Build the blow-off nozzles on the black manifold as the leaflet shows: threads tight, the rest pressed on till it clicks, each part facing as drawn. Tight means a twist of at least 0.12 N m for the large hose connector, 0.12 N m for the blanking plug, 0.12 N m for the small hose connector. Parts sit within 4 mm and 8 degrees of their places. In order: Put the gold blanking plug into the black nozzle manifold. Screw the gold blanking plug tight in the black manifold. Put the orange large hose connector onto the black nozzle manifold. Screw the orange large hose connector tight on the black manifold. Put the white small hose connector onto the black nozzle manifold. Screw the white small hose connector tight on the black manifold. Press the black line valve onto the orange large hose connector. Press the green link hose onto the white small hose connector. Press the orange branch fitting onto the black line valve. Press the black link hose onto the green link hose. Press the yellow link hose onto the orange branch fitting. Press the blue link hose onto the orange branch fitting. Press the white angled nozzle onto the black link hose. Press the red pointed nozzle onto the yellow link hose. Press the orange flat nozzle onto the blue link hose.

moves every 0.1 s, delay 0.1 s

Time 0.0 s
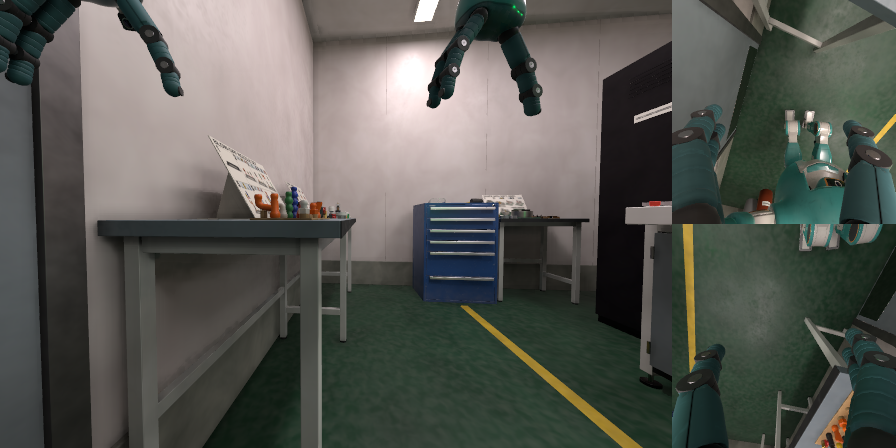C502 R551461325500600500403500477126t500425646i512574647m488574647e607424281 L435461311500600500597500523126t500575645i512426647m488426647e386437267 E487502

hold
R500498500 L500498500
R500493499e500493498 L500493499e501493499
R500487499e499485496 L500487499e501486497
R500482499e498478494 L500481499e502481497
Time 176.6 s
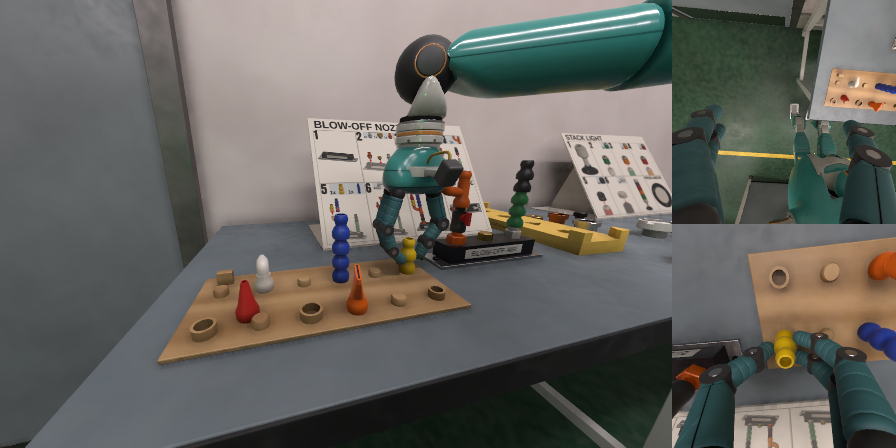C515 R528532328500600500402500479018t500481646i512518647m488515647e600470308 L417457297500600500596500528126t500575645i512426647m488426647e384426236 E484515

R500482500t500521492i500485494m500488495
R500468500i500485494m500487495
R499458500t500517492
R499453499500505500500i500484493
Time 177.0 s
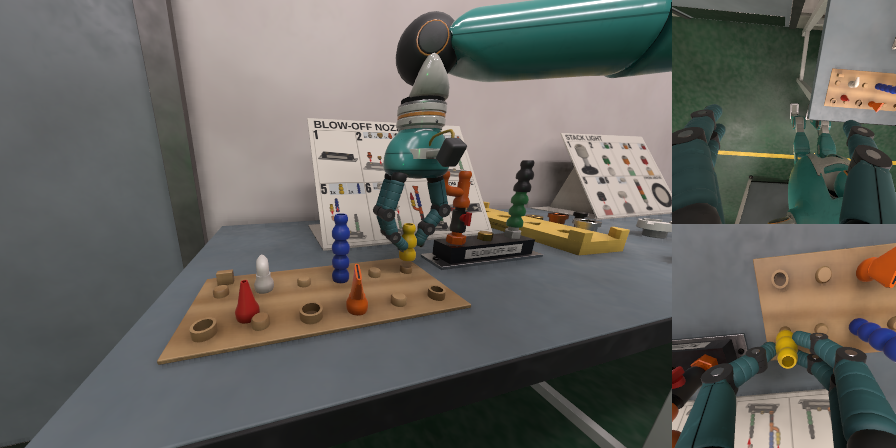C515 R528524328500600500402500479014t500485645i512517647m488515647e600466307 L417457297500600500596500528126t500575645i512426647m488426647e384426236 E484515

R499452499500513500500
R502455501500521501500e500477497
R507459504500528501500
R515465508500531502500
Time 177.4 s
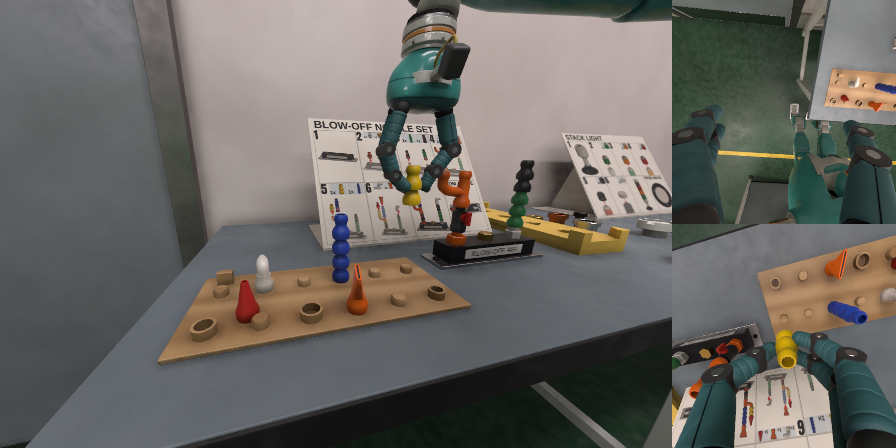C515 R528503328499600501400499497014t500485645i512517647m488514647e599457307 L417457297500600500596500528126t500575645i512426647m488426647e384426236 E484515

R522473514501532502500
R526482517500530501500
R526490516500525501500
R520498512500519501500
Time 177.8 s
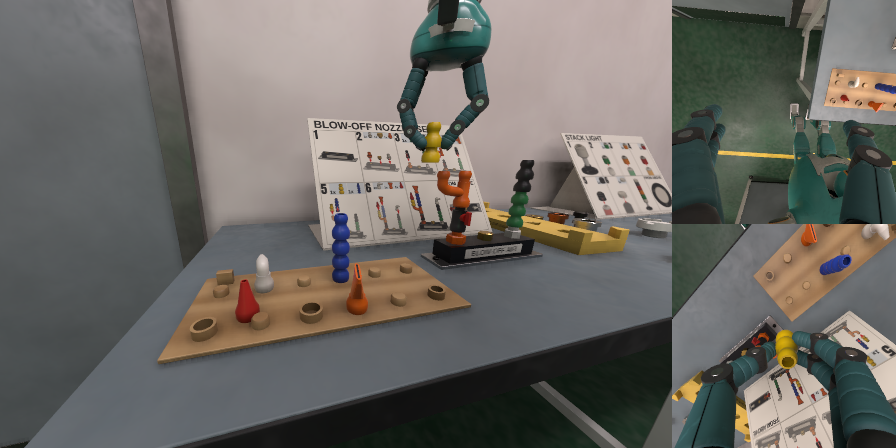C515 R537491334497600502410497543014t500485645i512517647m488514647e604452303 L417457297500600500596500528126t500575645i512426647m488426647e384426236 E484515

R512505507500512501500
R505508504500507500500
hold
R500501500501500500500
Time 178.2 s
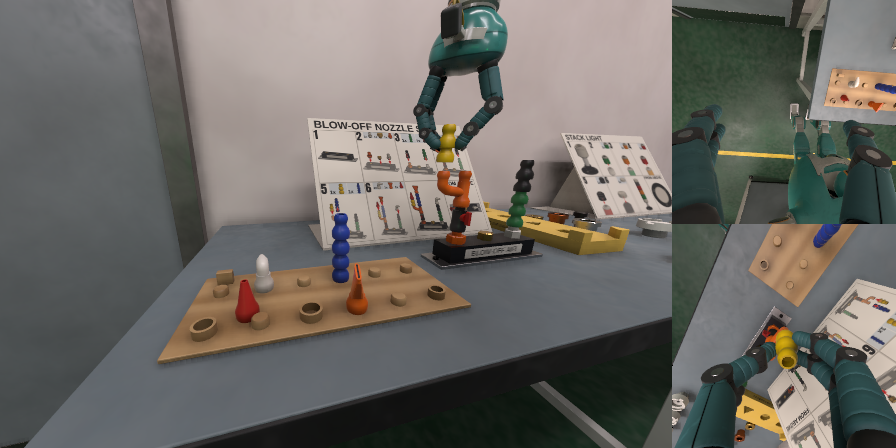C515 R543492338496600503421496561014t500485645i512517647m488514647e608452300 L417457297500600500596500528126t500575645i512426647m488426647e384426236 E484515

hold
hold
R500501501
R501503501
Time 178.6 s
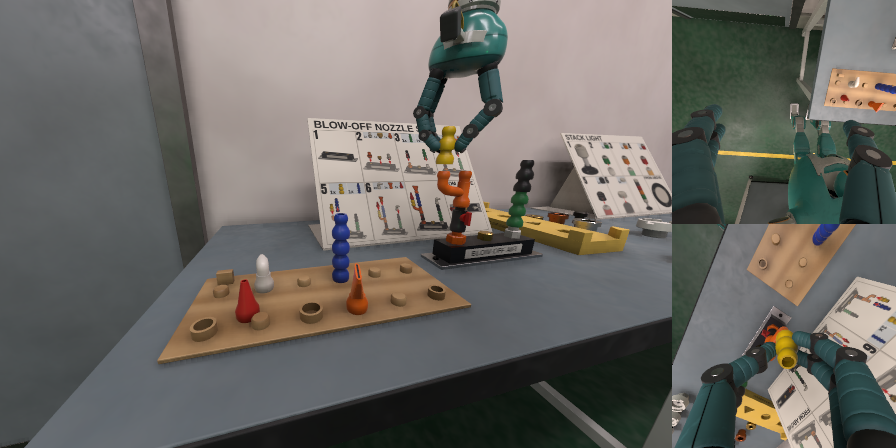C515 R543492338496600504421495561014t500485645i512517647m488514647e608452300 L417457297500600500596500528126t500575645i512426647m488426647e384426236 E484515

R501504501499500499500
R501504502
R500505502
R500505501
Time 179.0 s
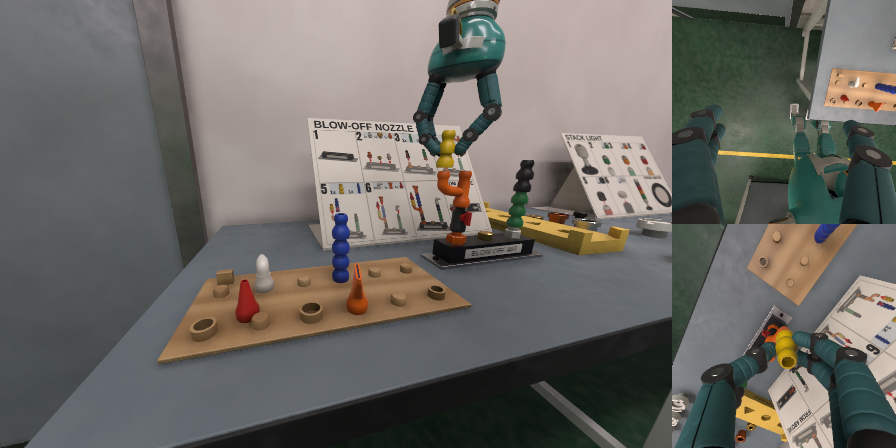C515 R543493338497600503421496561014t500485645i512517647m488514647e608452300 L417457297500600500596500528126t500575645i512426647m488426647e384426236 E484515

R500505500
R500505500
R500506500
R500506501
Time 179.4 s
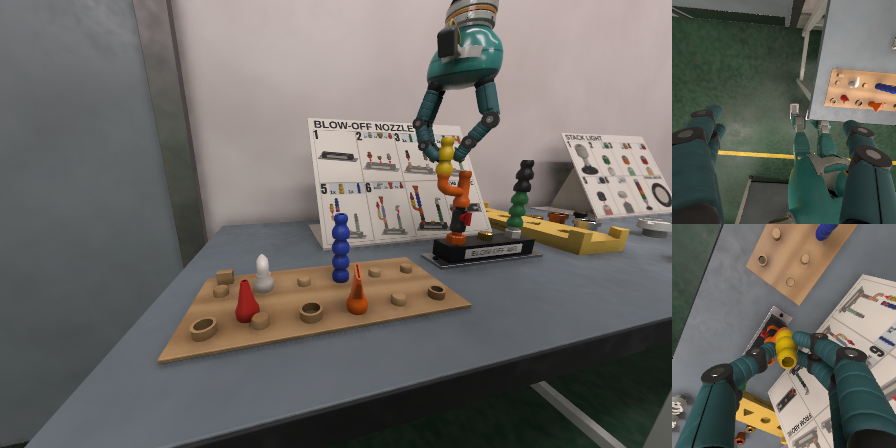C515 R543496338497600503421496561014t500485645i512517647m488514647e608453300 L417457297500600500596500528126t500575645i512426647m488426647e384426236 E484515

R500506501
R500506500
R500507500t500519491i500483493m500485493
R500500501t500522489i500480492m500482492
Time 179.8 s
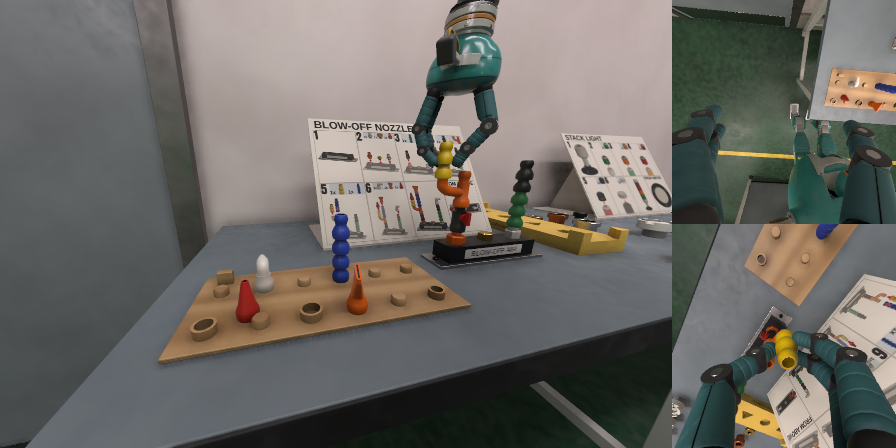C515 R543498339497600503421496561014t500485645i512517646m488514646e608454300 L417457297500600500596500528126t500575645i512426647m488426647e384426236 E484515

hold
R500500501t500523489
hold
hold
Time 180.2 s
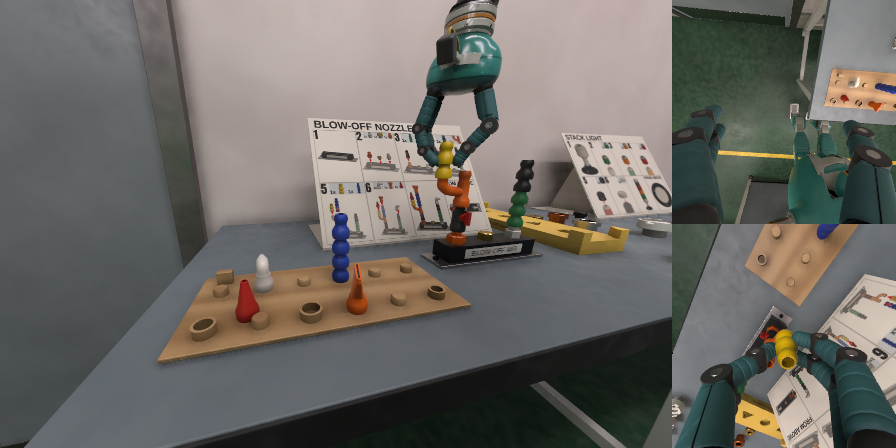C515 R543497339497600503421496561013t500485645i512517646m488514646e608454300 L417457297500600500596500528126t500575645i512426647m488426647e384426236 E484515

hold
R500499500t500524489i500479492m500482492
R500498500
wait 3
R500499500t500512495i500489496m500490496
R500500500t500500499i500499500m500499500
Rt500499500i500501500m500501500
Rt500498500i500503500m500503500
Rt500497500i500504500m500504500
R500498500t500492500i500508500m500509500
R500488501t500489500i500511499m500512500
